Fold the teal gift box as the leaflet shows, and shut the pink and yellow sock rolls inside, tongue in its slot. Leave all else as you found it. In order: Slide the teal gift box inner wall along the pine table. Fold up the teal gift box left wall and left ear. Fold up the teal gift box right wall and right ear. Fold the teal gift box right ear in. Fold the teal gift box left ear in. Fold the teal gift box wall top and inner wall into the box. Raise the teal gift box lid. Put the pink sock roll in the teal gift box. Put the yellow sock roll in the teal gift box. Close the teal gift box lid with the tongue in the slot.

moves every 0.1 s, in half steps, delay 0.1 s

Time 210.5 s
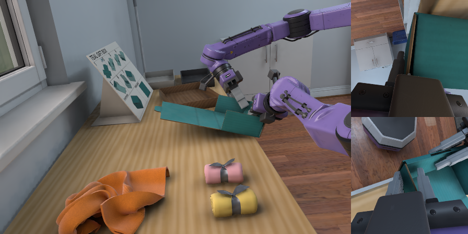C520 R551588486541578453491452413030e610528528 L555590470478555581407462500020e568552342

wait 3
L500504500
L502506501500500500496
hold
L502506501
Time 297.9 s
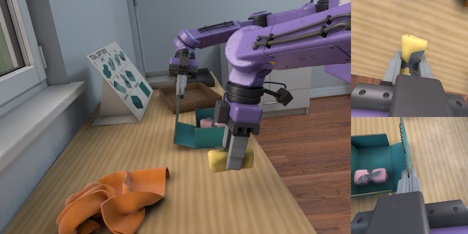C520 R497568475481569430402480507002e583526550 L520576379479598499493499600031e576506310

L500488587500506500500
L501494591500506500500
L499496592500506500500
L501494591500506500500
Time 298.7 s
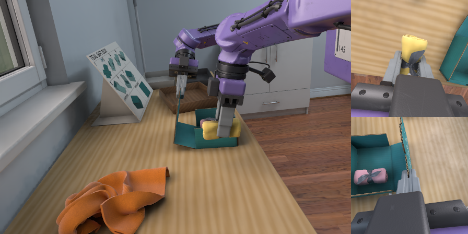C520 R497568475481569430402480507002e583526550 L520573409480598500500500600031e558501333

L504498593501506502500
L504496593501506502500
L501498591
L499500592502506499500
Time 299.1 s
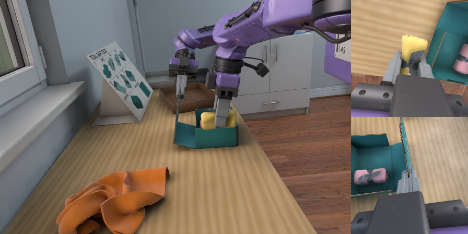C520 R497568475481569430402480507002e583526550 L520572424479598501503500600031e552501346

L497502592502506499500
L497502592
L498508586501506502500
L499516575
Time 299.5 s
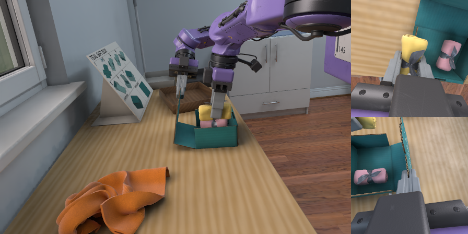C520 R497568475481569430402480507002e583526550 L520573439480598502506500600031e549502360

L498532557
L496548538500502500500
L497564520
L500576508502502499500
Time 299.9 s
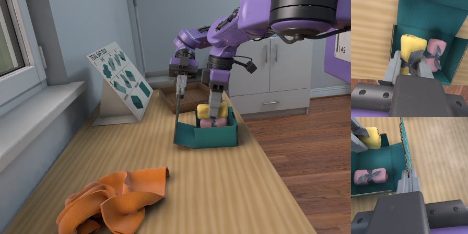C520 R497568475481569430402480507002e583526550 L519578448479598501507500600031e548506368

L504580501e493548506
L504576499e495548504
L504560499e497538503
L502544499e498532501
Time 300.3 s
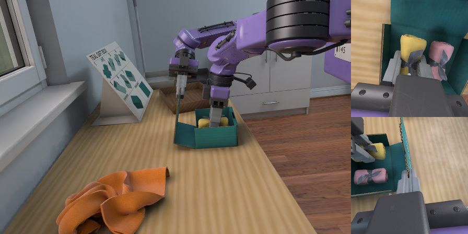C520 R497568475481569430402480507002e583526550 L519589449480598502508500600031e548512369

L502526499e499514504
Le500506500
hold
hold
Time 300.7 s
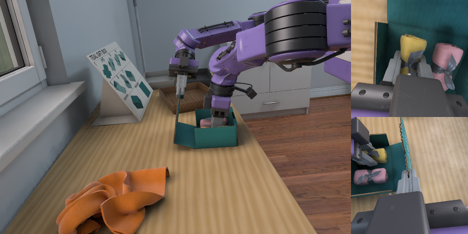C520 R497568475481569430402480507002e583527550 L520595449480598502508499600031e547515369

hold
L500500500500500500520
hold
hold
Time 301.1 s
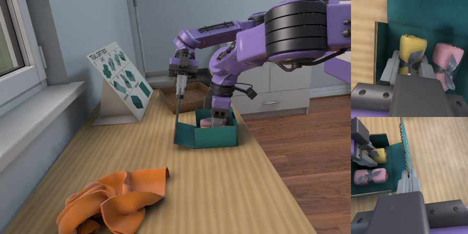C520 R497568475481569430402480507002e583527550 L520595449480598502508499600051e547515369

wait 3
L500490500
L501480502
L498464501
L498452501
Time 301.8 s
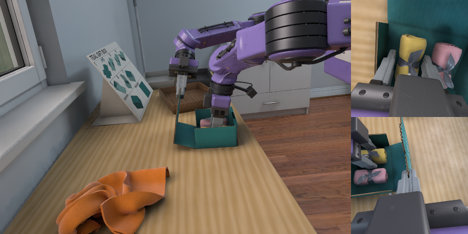C520 R497568475481569430402480507002e583527550 L520593449479598502508499600051e547514369

L496440499
L494432500500500500460
L485428506500500500460
L479430514500500500460
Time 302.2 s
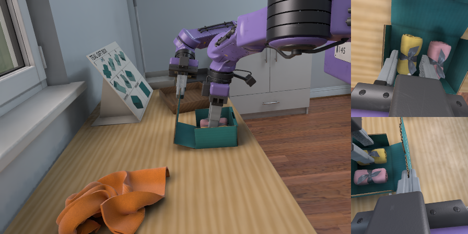C520 R497568475481569430402480507002e583527550 L519582449479598503508499600013e548508368

L474432520499500498487
L471432523
L469432523
L467432522500498500500
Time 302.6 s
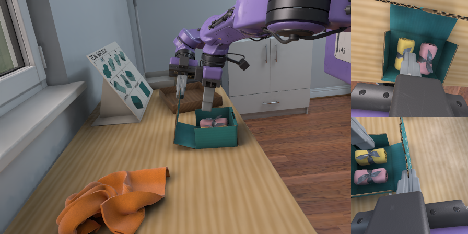C520 R497568475481569430402480507002e583527550 L514572452480598502508499600000e549503372

L469434523
L465434524
L461440524
L454446520
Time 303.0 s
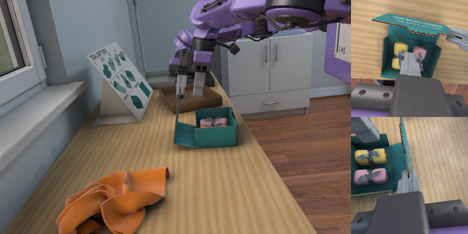C520 R497568475481569430402480507002e583527550 L508561456480598502507499600000e551499377

L444458514
L437470512500500500500
L432482509
L435492506
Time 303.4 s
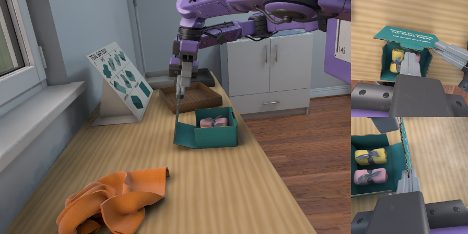C520 R497568475481569430402480507002e583527550 L499555458481598502507499600000e552499385

L449506504
L464518504
L480526504
L490526503
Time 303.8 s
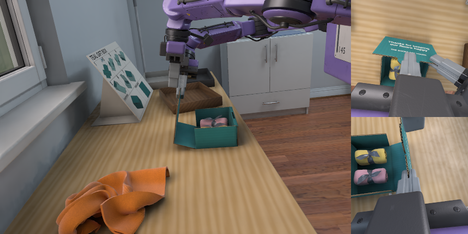C520 R497568475481569430402480507002e583527550 L492556459481598502507499600000e553502390

L496520501
hold
hold
hold
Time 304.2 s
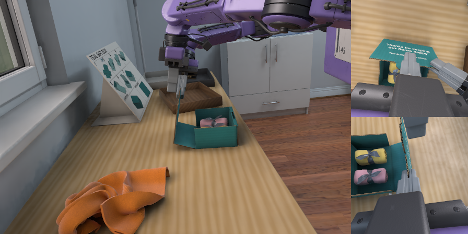C520 R497568475481569430402480507002e583527550 L492560459480598502507499600000e553504391

hold
L504502499
L510504497
L514504498
L516502498
L518502497
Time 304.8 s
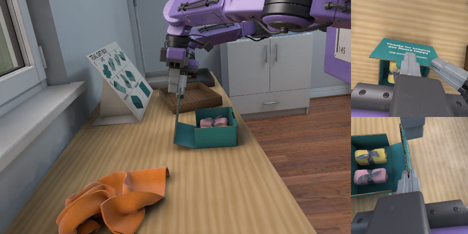C520 R497568475481569430402480507002e583527550 L493560459480598502507499600000e553504390

L517504495
L517506495
R498498501500502500500 L519510494
L522512498
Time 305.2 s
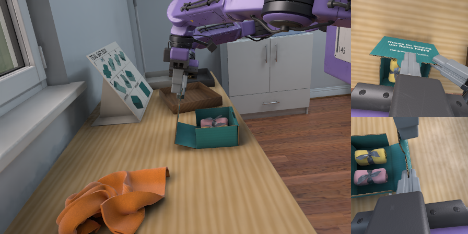C520 R497568475482569430402480506002e583527550 L495561458480598502507499600000e552502386

L525514499
L527514499
L527514499
L527512499
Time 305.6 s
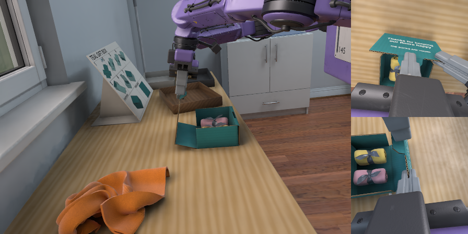C520 R497569475482569430402480506002e583527550 L498562458480598502507499600000e551502384

L524512497
L520512496
L514514498
L508514498
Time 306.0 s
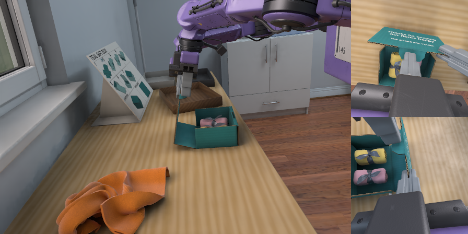C520 R497568475481569430402480507002e583527550 L502564458480598502507499600000e551502382

L504516499
L500516500
L498516501
L498514501
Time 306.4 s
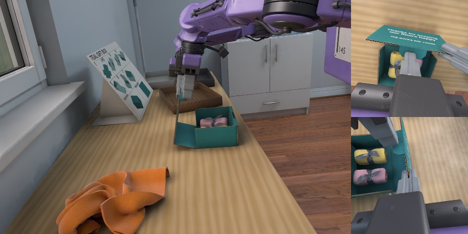C520 R497569475481569430402480507002e583527550 L502566458480598502507499600000e551503382

L498512501
hold
hold
hold
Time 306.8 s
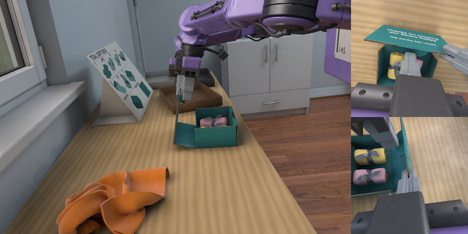C520 R497569475481569431402480507002e583526550 L502567458480598502507499600000e550504382

hold
hold
hold
hold
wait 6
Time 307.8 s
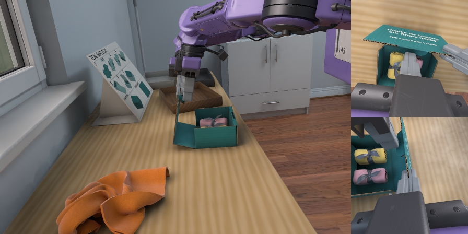C520 R497568475481569430402480507002e583526550 L502567458480598502507499600000e550504382

hold
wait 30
L502498499
L506492498
L510486499
